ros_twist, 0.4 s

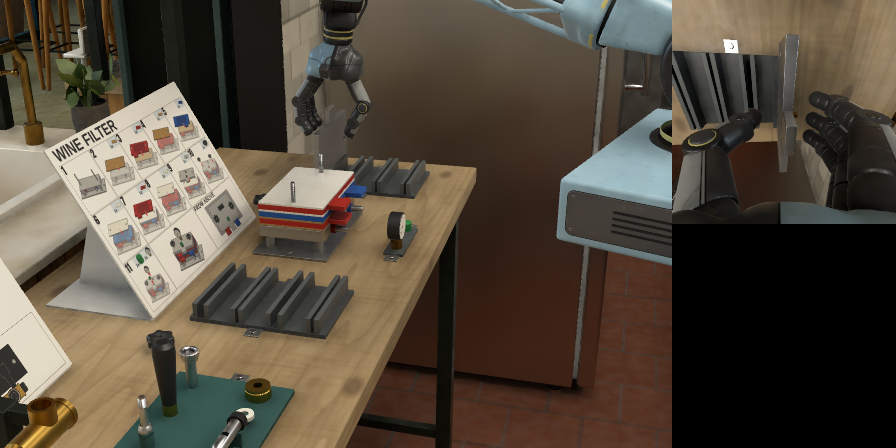R 891 -292 122, 10 3 -99, 95 31 10, 60, tips 0 -42 176, 30 40 178, 0 41 178, -30 40 178. Camera -209 1205 684, 54 -74 -39, -81 -58 -2

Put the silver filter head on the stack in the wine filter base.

twist: {linear: {x: 0.001, y: 0.000, z: -0.022}, angular: {x: 0.00, y: 0.00, z: 0.00}}
gripper: {position: 0.060}
thumb: {thumb_x: 0.000, thumb_y: 0.000, thumb_z: 0.000}
index: {index_x: 0.000, index_y: 0.000, index_z: 0.000}
middle: {middle_x: 0.000, middle_y: 0.000, middle_z: 0.000}
ring: {ring_x: 0.000, ring_y: 0.000, ring_z: 0.000}
